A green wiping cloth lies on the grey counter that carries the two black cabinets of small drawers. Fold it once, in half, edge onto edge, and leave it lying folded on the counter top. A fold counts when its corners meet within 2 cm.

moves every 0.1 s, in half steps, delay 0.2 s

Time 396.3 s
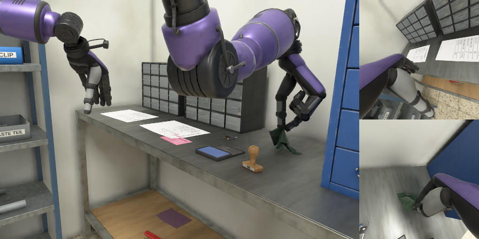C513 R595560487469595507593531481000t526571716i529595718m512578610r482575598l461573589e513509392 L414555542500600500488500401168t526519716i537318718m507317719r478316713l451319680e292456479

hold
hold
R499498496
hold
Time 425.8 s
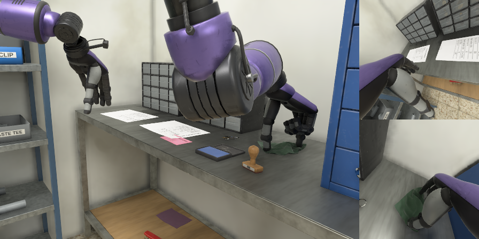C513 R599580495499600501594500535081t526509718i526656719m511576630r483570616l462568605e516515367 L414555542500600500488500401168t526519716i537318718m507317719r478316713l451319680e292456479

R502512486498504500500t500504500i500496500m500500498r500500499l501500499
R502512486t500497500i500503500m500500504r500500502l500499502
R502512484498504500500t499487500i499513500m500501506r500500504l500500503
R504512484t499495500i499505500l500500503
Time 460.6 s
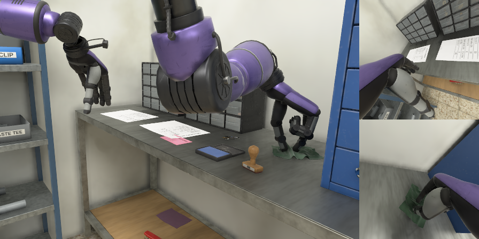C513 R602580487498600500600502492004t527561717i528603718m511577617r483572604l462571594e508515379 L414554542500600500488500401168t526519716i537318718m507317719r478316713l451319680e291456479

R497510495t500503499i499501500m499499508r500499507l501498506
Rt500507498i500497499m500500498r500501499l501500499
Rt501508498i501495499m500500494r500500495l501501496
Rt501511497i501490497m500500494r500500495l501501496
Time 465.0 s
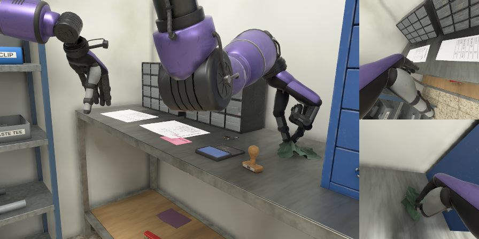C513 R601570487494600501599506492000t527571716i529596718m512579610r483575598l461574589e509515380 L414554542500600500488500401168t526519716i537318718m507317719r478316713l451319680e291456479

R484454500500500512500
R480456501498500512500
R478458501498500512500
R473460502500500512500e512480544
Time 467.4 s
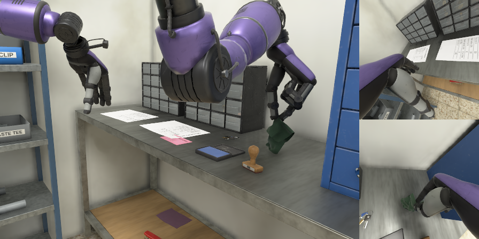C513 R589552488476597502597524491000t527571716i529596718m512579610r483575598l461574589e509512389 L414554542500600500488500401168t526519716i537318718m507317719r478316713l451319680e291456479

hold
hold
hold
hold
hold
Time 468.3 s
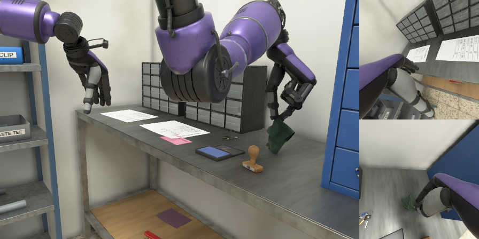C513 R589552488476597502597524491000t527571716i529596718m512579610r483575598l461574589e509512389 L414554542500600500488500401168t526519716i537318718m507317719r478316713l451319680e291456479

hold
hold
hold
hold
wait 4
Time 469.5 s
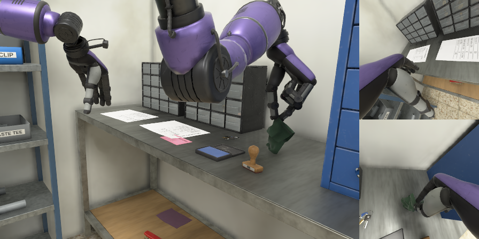C513 R589552488476597502597524491000t527571716i529596718m512579610r483575598l461574589e509512389 L414554542500600500488500401168t526519716i537318718m507317719r478316713l451319680e291456479

hold
hold
hold
hold
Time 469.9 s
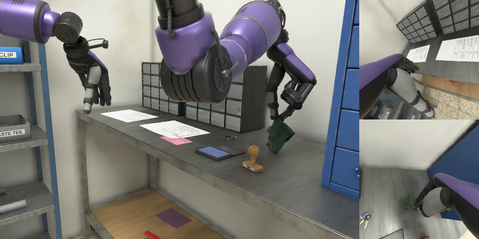C513 R589552488476597502597524491000t527571716i529596718m512579610r483575598l461574589e509512389 L414554542500600500488500401168t526519716i537318718m507317719r478316713l451319680e291456479

hold
hold
hold
hold
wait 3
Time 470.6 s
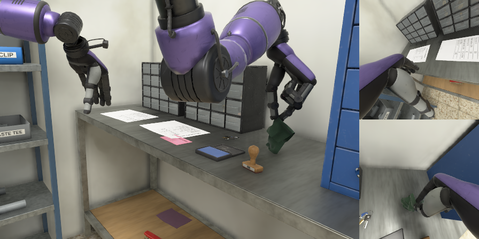C513 R589552488476597502597524491000t527571716i529596718m512579610r483575598l461574589e509512389 L414554542500600500488500401168t526519716i537318718m507317719r478316713l451319680e291456479

hold
hold
hold
hold
hold
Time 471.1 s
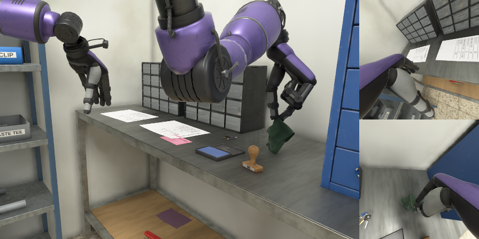C513 R589552488476597502597524491000t527571716i529596718m512579610r483575598l461574589e509512389 L414554542500600500488500401168t526519716i537318718m507317719r478316713l451319680e291456479

hold
hold
hold
hold
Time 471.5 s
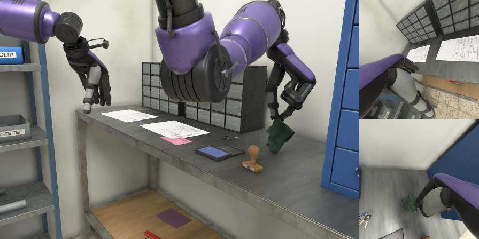C513 R589552488476597502597524491000t527571716i529596718m512579610r483575598l461574589e509512389 L414554542500600500488500401168t526519716i537318718m507317719r478316713l451319680e291456479

hold
hold
hold
hold
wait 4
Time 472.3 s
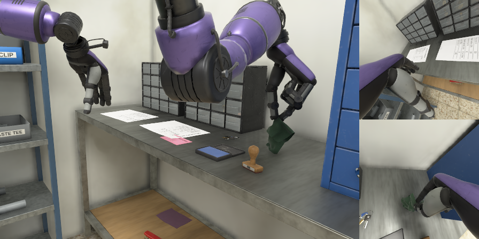C513 R589552488476597502597524491000t527571716i529596718m512579610r483575598l461574589e509512389 L414554542500600500488500401168t526519716i537318718m507317719r478316713l451319680e291456479

hold
hold
hold
hold
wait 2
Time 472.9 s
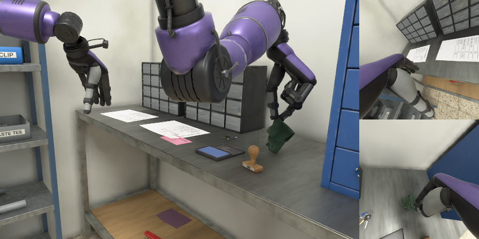C513 R589552488476597502597524491000t527571716i529596718m512579610r483575598l461574589e509512389 L414554542500600500488500401168t526519716i537318718m507317719r478316713l451319680e291456479

hold
hold
R500500498499500494500
R500504498498500486500
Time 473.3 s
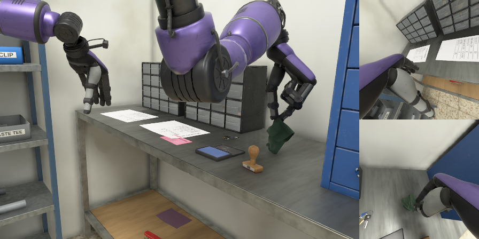C513 R589552488476597502597524491000t527571716i529596718m512579610r483575598l461574589e509512389 L414554542500600500488500401168t526519716i537318718m507317719r478316713l451319680e291456479

R500506498499498478500
R502506498498498471500
R505508497499500467500
R505510497499500467500
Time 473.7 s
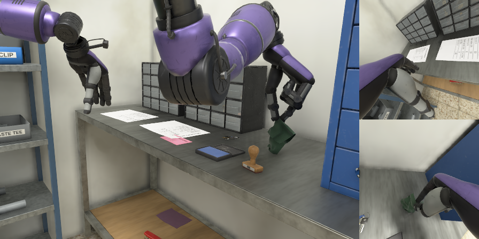C513 R590553488485599501598515492000t527571716i529596718m512579610r483575598l461574589e508513386 L414554542500600500488500401168t526519716i537318718m507317719r478316713l451319680e291456479

R505510497498498469500
R506508497498498469500
R511506495498500471500e505500497
R515506496499500476500
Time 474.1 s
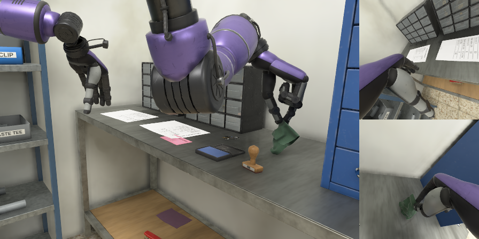C513 R593555488511599498599489492000t527571716i529596718m512579610r483575598l461574589e505517377 L414554542500600500488500401168t526519716i537318718m507317719r478316713l451319680e291456479

R519506497499500478500
R519506497501498480500
R517504496499498480500
R515506494499500478500
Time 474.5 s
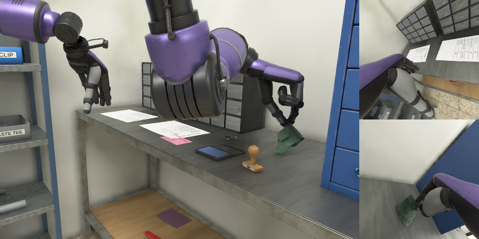C513 R598556487530595497595470492000t527571716i529596718m512579610r483575598l461574589e506517373 L414554542500600500488500401168t526519716i537318718m507317719r478316713l451319680e291456479

R517506496499500478500
R517508496499500478500
R519506497499500478500
R517508494501498480500
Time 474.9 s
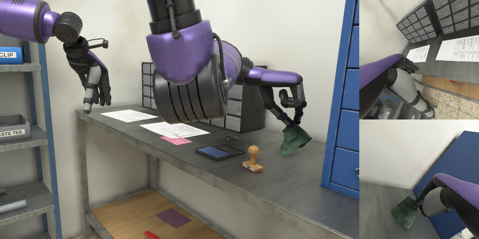C513 R602557487543590495590457493000t527572716i529597718m512579610r483575598l461574589e506518371 L414554542500600500488500401168t526519716i537318718m507317719r478316713l451319680e291456479

R519506495500498488500
R521506493
R525504495
R523506495
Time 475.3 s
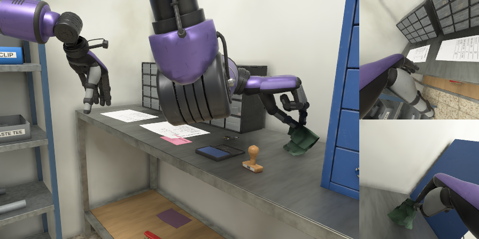C513 R606558487556583495583444494000t527572716i529597718m512579610r483575598l461574589e508518369 L414554542500600500488500401168t526519716i537318718m507317719r478316713l451319680e291456479

R523504495
R521506495
R521504495e518488529
R521504495
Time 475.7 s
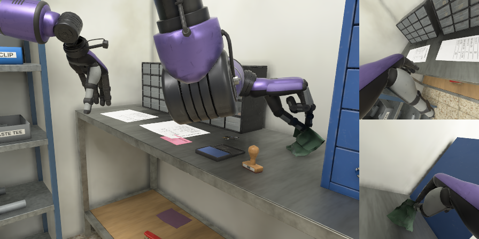C513 R612560486555583494583445494000t527572716i529597718m512579610r483575598l461574589e511517370 L414554542500600500488500401168t526519716i537318718m507317719r478316713l451319680e291456479

R519502497
R512504498
hold
hold
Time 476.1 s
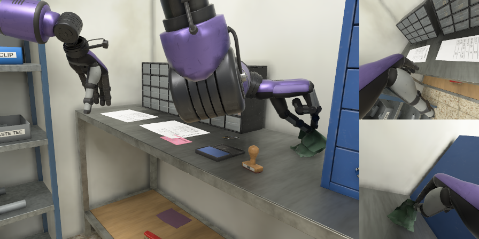C513 R616561486555583495583445494000t527572716i529597718m512579610r483575598l461574589e513516370 L414554542500600500488500401168t526519716i537318718m507317719r478316713l451319680e291456479

hold
hold
hold
hold
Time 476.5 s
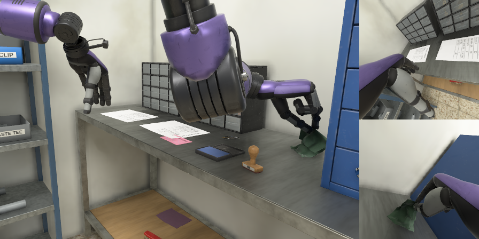C513 R617561486555583495583445494000t527572716i529597718m512579610r483575598l461574589e513516370 L414554542500600500488500401168t526519716i537318718m507317719r478316713l451319680e291456479

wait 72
R500500498
R500504500
R499506504502500502500
R499508508
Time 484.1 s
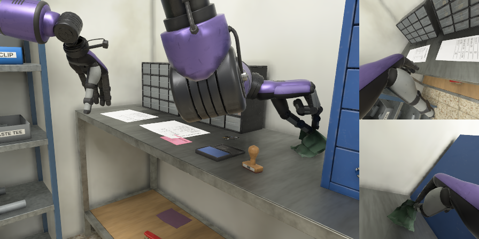C513 R617562486555583495583445494000t527572716i529597718m512579610r483575598l461574589e513516370 L414554542500600500488500401168t526519716i537318718m507317719r478316713l451319680e291456479

R499508510
R497510510
R497508508502500502500
R497508508
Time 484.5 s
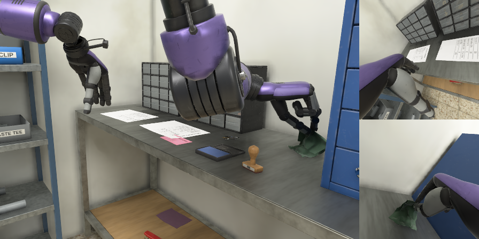C513 R617564488554584495584445493000t527572716i529597718m512579610r483575598l461574589e513515373 L414554542500600500488500401168t526519716i537318718m507317719r478316713l451319680e291456479

R497504508502500502500
R497502506
hold
hold
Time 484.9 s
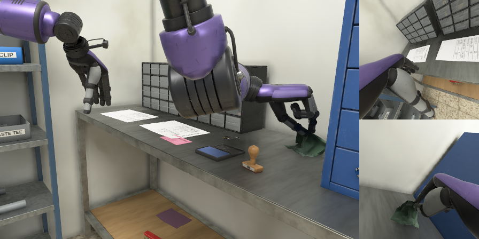C513 R616566490553585496584447493000t527572716i529597718m512579610r483575598l461574589e512515374 L414554542500600500488500401168t526519716i537318718m507317719r478316713l451319680e291456479

hold
hold
hold
hold
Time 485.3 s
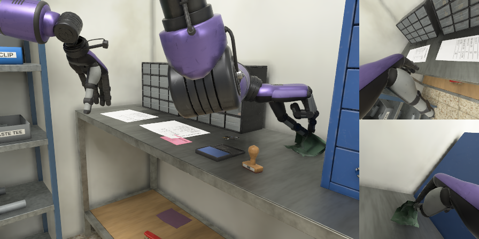C513 R616566491553585496584447493000t527572716i529597718m512579610r483575598l461574589e512515375 L414554542500600500488500401168t526519716i537318718m507317719r478316713l451319680e291456479

hold
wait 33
R492498499500498500500
R486498498500496500500
R480500499500492500500
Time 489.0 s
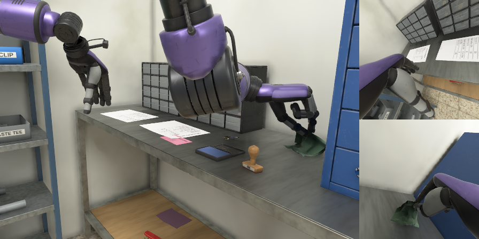C513 R616566491553585496584447493000t527572716i529597718m512579610r483575598l461574589e512515375 L414554542500600500488500401168t526519716i537318718m507317719r478316713l451319680e291456479

R476500501500488502500
R472500500500488502500
R472498500502488502500
R473498502502488500500
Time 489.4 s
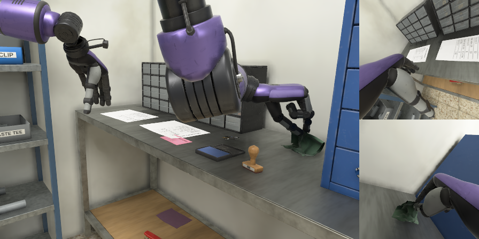C513 R612566491552585499585448499000t527572716i529597718m512579610r483575598l461574589e512516371 L414554542500600500488500401168t526519716i537318718m507317719r478316713l451319680e291456479

R474500500500488502500
R474500500500488502500
R474500500502488502500
R474500500502488502500e506498499
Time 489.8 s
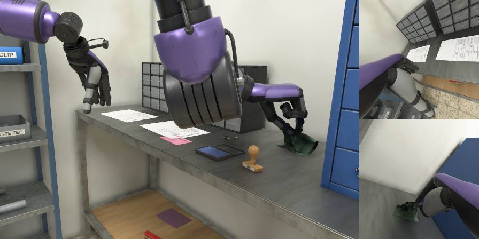C513 R605566493551586504585449508000t527572716i529597718m512579610r483575598l461574589e511518363 L414554542500600500488500401168t526519716i537318718m507317719r478316713l451319680e291456479

R473498502502488502500e508498501
R474500500500488502500
R474500500500488502500
R478498499500490502500
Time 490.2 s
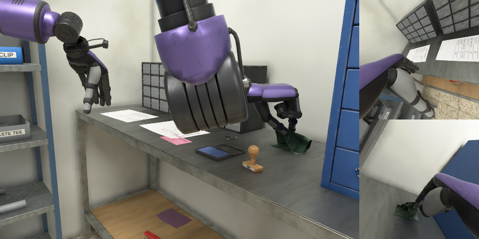C513 R599566494550586509585450515000t527572716i529597718m512579610r483575598l461574589e511518357 L414554542500600500488500401168t526519716i537318718m507317719r478316713l451319680e291456479

R484498500502494500500
hold
hold
hold
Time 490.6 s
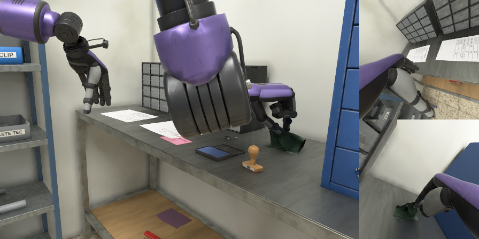C513 R596566494549586512584450519000t527572716i529597718m512579610r483575598l461574589e511518354 L414554542500600500488500401168t526519716i537318718m507317719r478316713l451319680e291456479

hold
hold
hold
hold
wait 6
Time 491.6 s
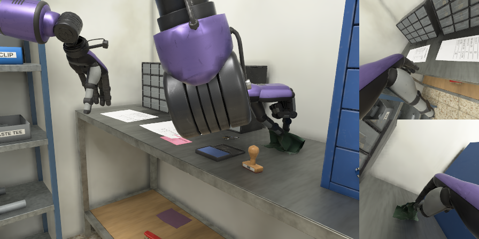C513 R596566494549586512584450519000t527572716i529597718m512579610r483575598l461574589e511518354 L414554542500600500488500401168t526519716i537318718m507317719r478316713l451319680e291456479

hold
hold
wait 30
R498502498500498502500
R498504500
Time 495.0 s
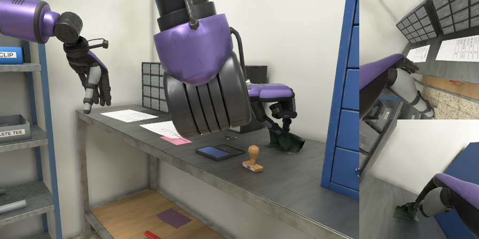C513 R596566494549586512584450519000t527572716i529597718m512579610r483575598l461574589e511518354 L414554542500600500488500401168t526519716i537318718m507317719r478316713l451319680e291456479

R500506502500500502500
R499508504500500502500
R499510506500500502500
R499510506499500504500
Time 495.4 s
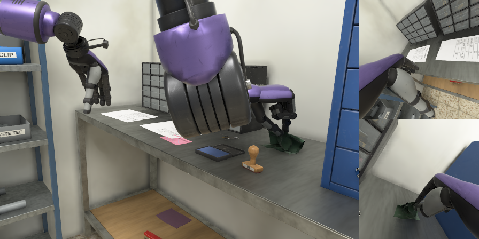C513 R596568495547587512585451520000t527572716i529597718m512579610r483575598l461574589e511518354 L414554542500600500488500401168t526519716i537318718m507317719r478316713l451319680e291456479

R499510506
R501508506500500502500
R501510506500500502500
R501508506499498504500
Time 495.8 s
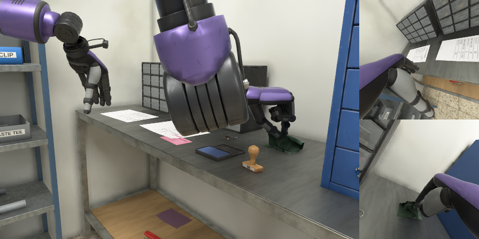C513 R596570497546588511586453520000t527571716i529597718m512579610r483575598l461574589e511518356 L414554542500600500488500401168t526519716i537318718m507317719r478316713l451319680e291456479

R501506504
R504502503500500502500
hold
hold
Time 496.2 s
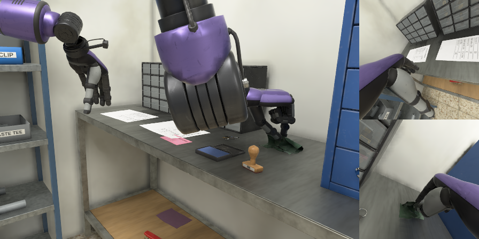C513 R596573499544589511587455521000t527571716i529597718m512579610r483575598l461574589e511518358 L414554542500600500488500401168t526519716i537318718m507317719r478316713l451319680e291456479

hold
hold
hold
hold
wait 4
